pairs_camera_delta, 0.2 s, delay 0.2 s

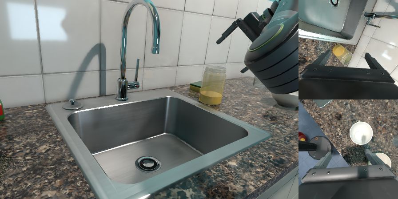R 736 -153 739, -48 82 32, -3 -38 92, 110. L 265 -142 653, -48 50 72, -58 -80 17, 110. Camera 1190, 8 -94 -34

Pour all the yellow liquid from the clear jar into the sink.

R: position x=+0 y=+0 z=+0 rotation rx=+0.0 ry=+0.0 rz=+0.1 | L: position x=+16 y=-3 z=+34 rotation rx=+12.2 ry=-14.5 rz=-23.3
